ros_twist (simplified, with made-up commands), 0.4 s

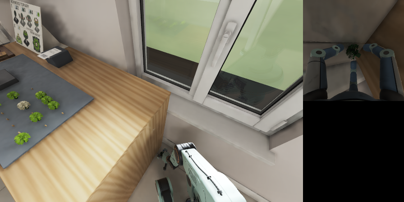R 427 16 34, 52 17 -84, 68 51 52, 55, tips 0 -36 147, 31 18 147, -31 18 147. Base. Head -12 50. Camera 100 194 1250, 63 -13 -77, -21 -98 0

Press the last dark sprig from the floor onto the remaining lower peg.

twist: {linear: {x: 0.004, y: 0.005, z: 0.005}, angular: {x: 0.00, y: 0.00, z: 0.00}}
gripper: {position: 0.037}
thumb: {thumb_x: 0.000, thumb_y: 0.017, thumb_z: 0.000}
index: {index_x: -0.016, index_y: -0.009, index_z: 0.000}
middle: {middle_x: 0.016, middle_y: -0.009, middle_z: 0.000}
cmd_vel: {linear: {x: 0.000, y: 0.000}, angular: {z: 0.000}}
head: {pan: 0.00, tilt: 0.00}
